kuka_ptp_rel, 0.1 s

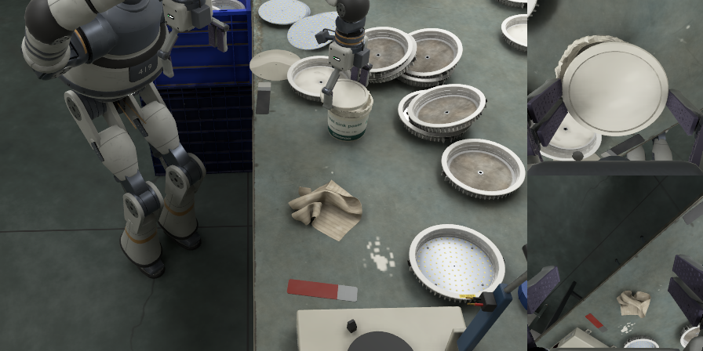R joints 162 18 83 75 130 108 -120, 398 -78 1039, 0 0 -100, 0 100 0, 120. L joints 155 12 24 56 -26 -78 15, 557 225 868, 0 0 -100, 5 -100 0, 112. Torso joints 346. Camera 1235 -724 1761, -50 50 -71, 72 70 -2

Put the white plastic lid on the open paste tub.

L: PTP_REL {A1 -0.35, A2 -0.01, A3 -0.04, A4 -0.88, A5 0.04, A6 -0.43, A7 -0.40}
L: GRIP(107.0)
